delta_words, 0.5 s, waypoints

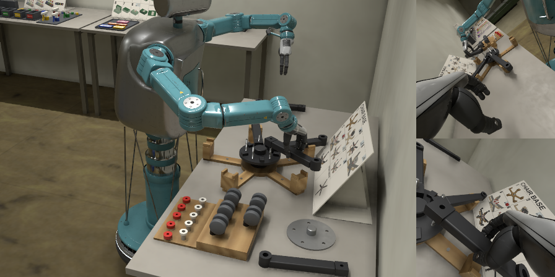R 318 802 1467, 0 100 -1, 81 0 59, 28, tips 15 23 124, 24 65 125, 7 66 125. L 356 701 2075, 1 100 0, 5 0 100, 54, tips 16 -12 125, 24 -81 126, 6 -81 126. Base. Camera 941, 1 46 89, 100 -2 0

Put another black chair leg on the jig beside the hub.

R left 2 down 10 away 3 cw 1 close 15t503529491i498486496m499485494 L right 0 open 1t500500500i500501500m500501500 B500500500
